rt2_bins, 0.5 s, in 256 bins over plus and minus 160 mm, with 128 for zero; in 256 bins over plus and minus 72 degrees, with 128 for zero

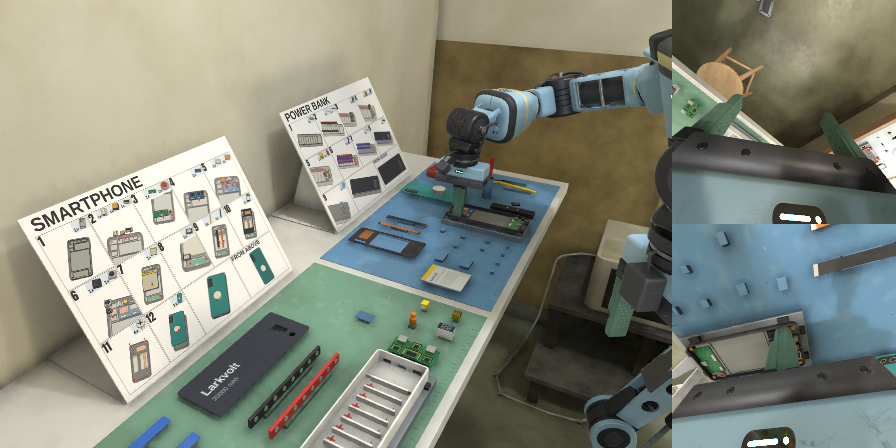R 444 -322 856, 0 0 -100, 93 -36 0, 0. L 289 390 1040, 0 0 -100, -25 97 0, 110. Base. Camera 530 855 1418, 16 -87 -46, -98 -17 0

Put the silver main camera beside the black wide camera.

0 128 128 134 128 128 128 255 128 128 128 128 128 128 0 128 128 128
